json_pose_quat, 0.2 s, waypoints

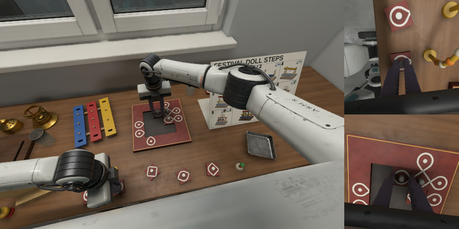R 559 -26 36, 0 0 -100, 0 -100 0, 32. L 259 165 24, 0 0 -100, 99 13 0, 11. Base. Head -11 54. Camera 141 -14 583, 57 -11 -81, -20 -98 0
{"right": {"position": [0.559, -0.026, 0.036], "rotation": [0.002, 1.000, 0.000, 0.001], "gripper": 0.032}, "left": {"position": [0.259, 0.165, 0.024], "rotation": [0.001, 0.661, 0.750, -0.001], "gripper": 0.011}, "base": [0.000, 0.000, 0.000], "head": [-0.198, 0.950]}

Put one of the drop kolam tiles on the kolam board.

{"right": {"position": [0.558, -0.027, 0.055]}, "left": {"rotation": [0.002, 0.662, 0.750, -0.002], "gripper": 0.008}}
